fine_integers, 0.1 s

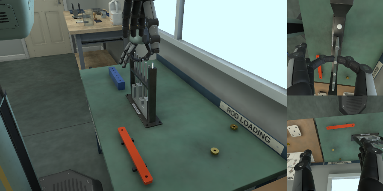R 395 -366 440, 0 0 -100, 0 100 0, 126, tips 0 -75 145, 23 74 147, 0 74 147, -23 74 147. L 511 -12 239, -6 0 -100, 100 0 -6, 2, tips 0 12 129, 23 -80 145, 0 -8 130, -23 -78 145. Base. Camera 213 -847 570, 31 81 -49, 93 -36 -1
39481,-36552,44036,-12,-31396,-11,12610,0,-7535,14507,2303,7368,14672,0,7367,14672,-2303,7366,14673,51056,-1196,23904,-21946,-21840,641,205,0,1201,12883,2303,-7977,14485,0,-774,13041,-2303,-7821,14493,0,0,0

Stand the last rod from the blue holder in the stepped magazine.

39468,-36558,44042,-12,-31389,6,12610,0,-7528,14510,2303,7360,14675,0,7360,14675,-2303,7360,14675,51052,-1198,23933,-21957,-21850,667,3575,0,3901,14883,2303,-9478,13485,0,-3474,15041,-2303,-9321,13593,-1,0,2
